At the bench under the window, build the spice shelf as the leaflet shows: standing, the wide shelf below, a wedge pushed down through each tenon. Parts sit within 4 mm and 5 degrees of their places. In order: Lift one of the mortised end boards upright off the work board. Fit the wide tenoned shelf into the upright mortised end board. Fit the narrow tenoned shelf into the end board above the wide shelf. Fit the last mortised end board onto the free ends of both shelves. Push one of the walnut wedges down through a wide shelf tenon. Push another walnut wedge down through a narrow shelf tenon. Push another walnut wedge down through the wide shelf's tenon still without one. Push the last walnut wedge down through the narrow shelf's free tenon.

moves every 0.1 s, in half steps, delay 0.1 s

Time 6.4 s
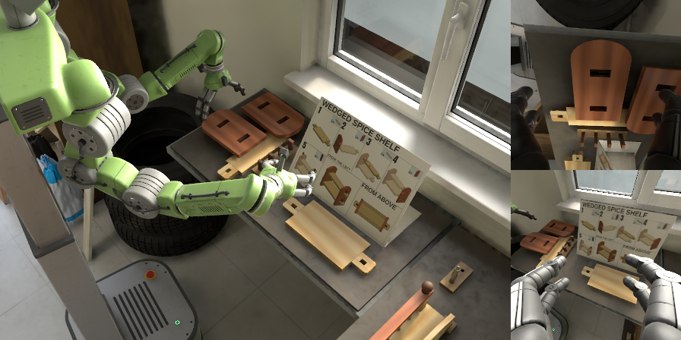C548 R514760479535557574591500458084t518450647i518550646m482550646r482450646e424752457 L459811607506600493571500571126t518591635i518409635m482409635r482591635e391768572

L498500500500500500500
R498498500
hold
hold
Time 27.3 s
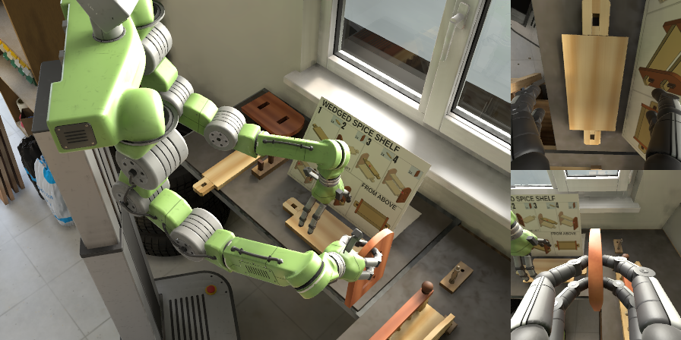C548 R556770424559557556569499428012t518486645i518514645m482513645r482486645e457756429 L542822495500600500573500568126t518585640i518416641m482416641r482585640e469758521

L501560492500502500500
L501566490
L497560494
L496546498
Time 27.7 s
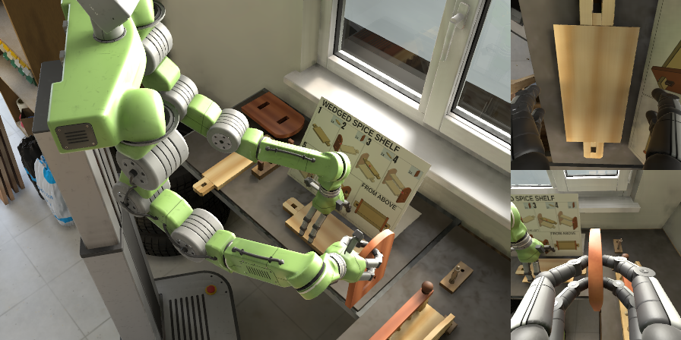C548 R557771424559557556569499428012t518486645i518514645m482513645r482486645e457756429 L543834493499600500574501568126t518585640i518416641m482416641r482585640e471759520

L498534502
L498526502
L498514502
hold
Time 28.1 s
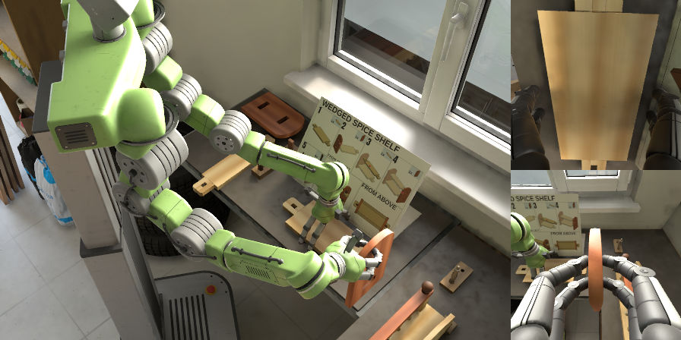C548 R557771424559557556569499428012t518486645i518514645m482513645r482486645e457756429 L543842493499600500574500568126t518585640i518416641m482416641r482585640e473760519

hold
hold
Lt500496502i500504502m500503502r500497502
L498500502t500491505i500509505m500509505r500491505
Lt500488506i500513506m500512506r500488506
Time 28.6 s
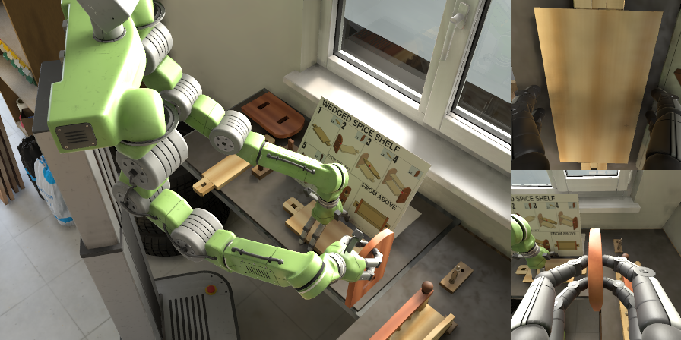C548 R557771424559557556569499428012t518486645i518514645m482513645r482486645e457756429 L543843493500600500574500568126t518583641i518417641m482417641r482583641e473760519

L498500502t500490504i500511504m500512504r500488504
Lt500493502i500510502m500510502r500489502
Lt500496501i500507501m500511501r500490501
Lt500503499i500510503m500510503r500490503
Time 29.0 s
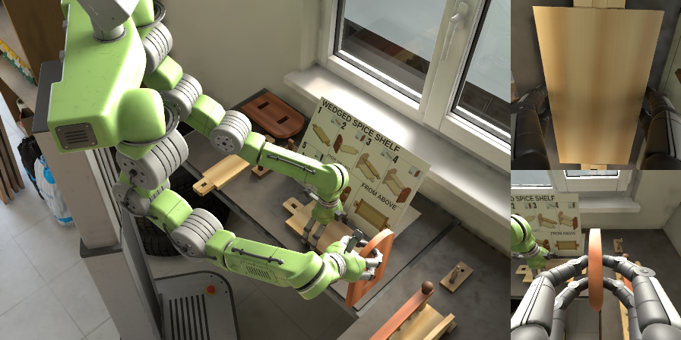C548 R557771424559557556569499428012t518486645i518514645m482513645r482486645e457756429 L543843493500600500574500568126t518572646i518428646m482428645r482572645e473760519

R498498504 L496494502t500491503i500527506m500527506r500473506
R504508515502500500500 L492474503t500478505i500544505m500544505r500455505
R515520526504500502500 L484454502t500473505i500547503m500547503r500448503
R526532539505500505500 L466434500500500500500t500473505i500544502r500447503
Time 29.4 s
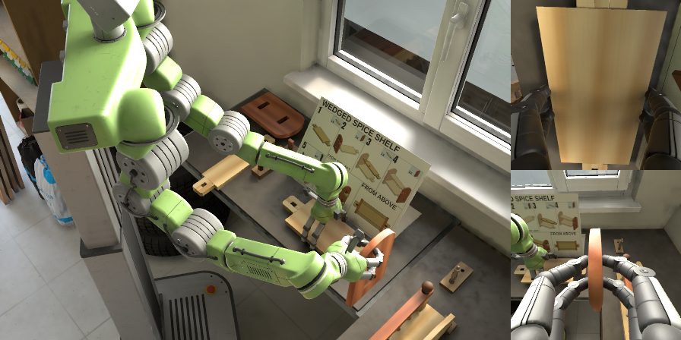C548 R558772426559557557569501428012t518486645i518514645m482513645r482486645e457756429 L542841493500600500573500568125t518573646i518433647m482432647r482572645e472760519

R531542548507502507500 L448426500m500544502
R532546552507502507500 L448436500502498502500
R530544550507502505500 L460452499m500545503
R525534541506500503500 L480474500
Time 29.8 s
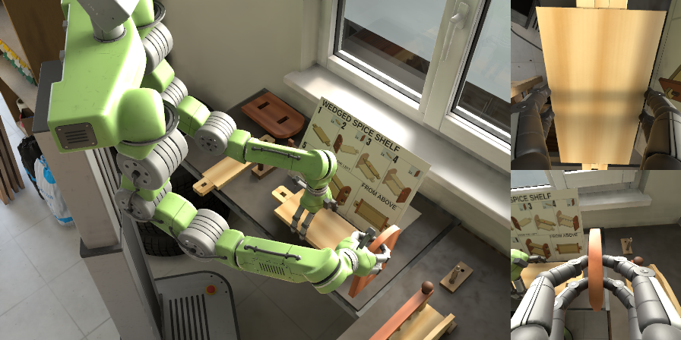C548 R565782436556557560569508428012t518486645i518514645m482513645r482486645e460758431 L532828493499600501573500569124t518572646i518432647m482432647r482572646e462763521

R519524528504500502500
R508510515 L498496500
hold
hold
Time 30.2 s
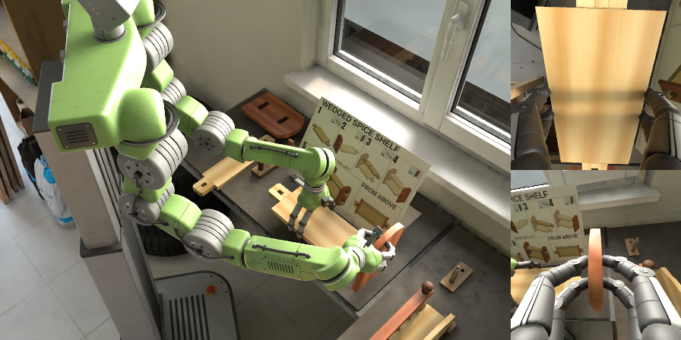C548 R569787440555557561569511428012t518486645i518514645m482513645r482486645e463760431 L531826493499600501573500569124t518572646i518432647m482432647r482571646e460762522

hold
R496496502
hold
B498503500
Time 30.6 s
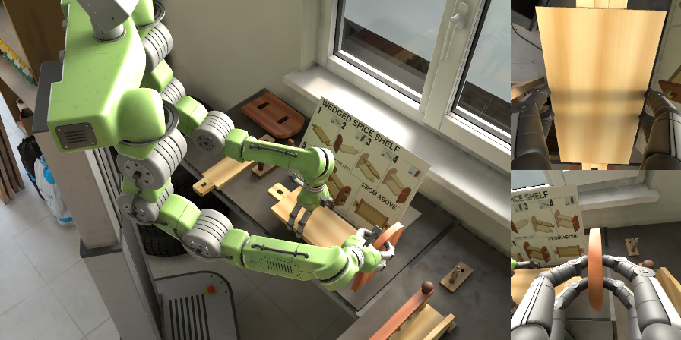C548 R568786440555557561569511428012t518486645i518514645m482513645r482486645e463760431 L531826493499600501573500568124t518572646i518432647m482432647r482571646e460762522

B491514499
B483527498
B476538497
B473542498
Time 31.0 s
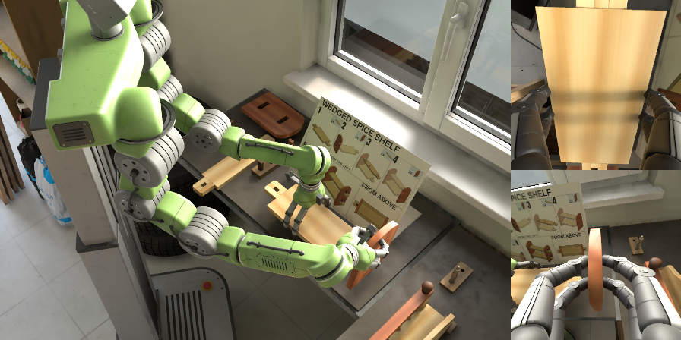C548 R564788445555557561568511428012t518486645i518514645m482513645r482486645e458760436 L526827497498600502573500568124t518572646i518432647m482432647r482571646e456763526

B474540498
B480531498
B490517499
hold
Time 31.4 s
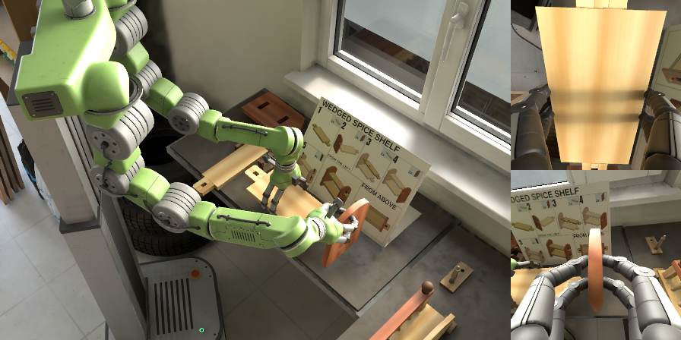C548 R548785461556557560568509427012t518486645i518514645m482513645r482486645e444760450 L511825513499600500574500568124t518572646i518432647m482432647r482571646e443762540

hold
hold
Lt500473505i500543503m500544503r500447503
hold
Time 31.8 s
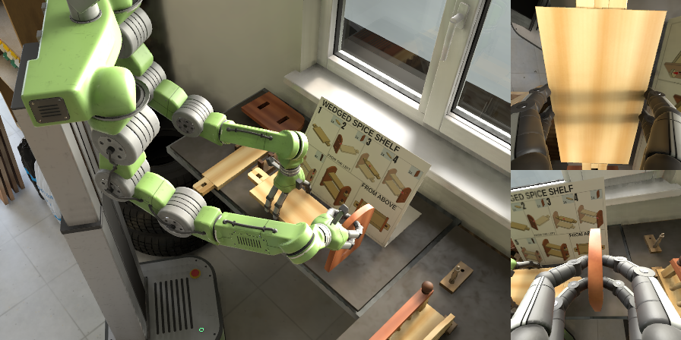C548 R552788457555557561568511427012t518486645i518514645m482513645r482486645e444760450 L514827510498600502574500568124t518572646i518432647m482432647r482571646e443762541

hold
R493492507500500500500
hold
R505502495
